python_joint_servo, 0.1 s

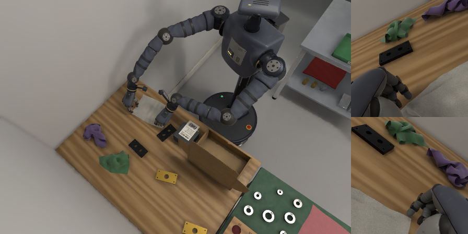R joints 87 18 -140 40 -16 26 146, 733 -199 36, -6 12 -99, 92 39 -1, 21, tips 15 22 124, 15 72 125, 6 44 74, -10 41 66, -21 39 60. L joints 61 9 -81 73 22 -70 96, 640 -29 37, 12 -22 -97, -94 -33 -4, 21, tips 15 -21 124, 15 -73 125, 6 -43 74, -9 -40 66, -21 -39 59. Torso joints 733. Base. Camera 847 605 1386, -20 -40 -89, -84 54 -5
right.servo_j([1.522, 0.307, -2.450, 0.693, -0.278, 0.460, 2.545])
right.gripper.move(0.021)
right.move_thumb(0.015, 0.022, 0.124)
right.move_index(0.015, 0.072, 0.125)
right.move_middle(0.006, 0.044, 0.074)
right.move_ring(-0.010, 0.041, 0.066)
right.move_little(-0.021, 0.039, 0.060)
left.servo_j([1.060, 0.163, -1.420, 1.277, 0.377, -1.219, 1.669])
left.gripper.move(0.021)
left.move_thumb(0.015, -0.021, 0.124)
left.move_index(0.015, -0.073, 0.125)
left.move_middle(0.006, -0.043, 0.074)
left.move_ring(-0.009, -0.040, 0.066)
left.move_little(-0.021, -0.039, 0.059)
torso.move(0.733)
base.move(0.000, 0.000, 0.000)

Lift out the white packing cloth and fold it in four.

right.servo_j([1.583, 0.348, -2.424, 0.784, -0.391, 0.453, 2.637])
right.move_middle(0.006, 0.044, 0.075)
left.servo_j([1.085, 0.177, -1.406, 1.337, 0.400, -1.274, 1.664])
left.gripper.move(0.022)
left.move_index(0.014, -0.072, 0.125)
left.move_ring(-0.010, -0.041, 0.066)
